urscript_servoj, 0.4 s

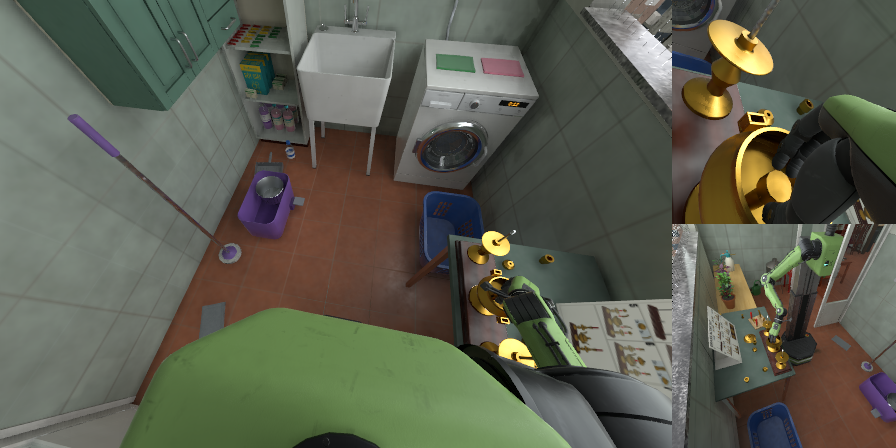R joints -26 46 103 -56 67, 343 -469 175, -1 -12 -99, 76 -65 7, 31, tips 14 24 124, 24 70 125, 7 70 125, -10 40 66. Torso joints 850. Base. Camera 113 11 886, 47 9 -88, 18 -98 0
servoj([-0.4538, 0.7960, 1.7924, -0.9752, 1.1705])
rq_move(173)
set_thumb([0.014, 0.024, 0.124])
set_index([0.024, 0.070, 0.125])
set_middle([0.007, 0.070, 0.125])
set_ring([-0.010, 0.040, 0.066])
set_torso([0.850])
set_base([0.000, 0.000, 0.0000])

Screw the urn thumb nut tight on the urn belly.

servoj([-0.4655, 0.8036, 1.7851, -0.9220, 1.1033])
rq_move(193)
set_thumb([0.015, 0.025, 0.124])
set_index([0.024, 0.064, 0.125])
set_middle([0.006, 0.064, 0.125])
set_base([0.000, 0.000, -0.0006])
